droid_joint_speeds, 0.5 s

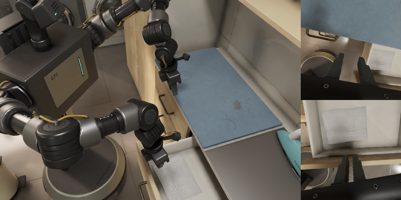R joints 111 13 -111 88 -68 14 -70, 592 -102 891, 15 7 -99, 82 -56 8, 10. L joints 130 24 -118 113 -70 19 39, 516 203 975, 18 6 -98, 70 -71 9, 33. Torso joints 605. Camera 764 -510 1715, -31 61 -73, 89 45 0

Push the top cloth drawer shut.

[0.00, 0.59, 0.06, 1.12, 0.19, -0.83, 0.16, 1.00, 0.00, 0.00, 0.00, 0.00, 0.00, 0.00, 0.00, 0.70, 0.000]
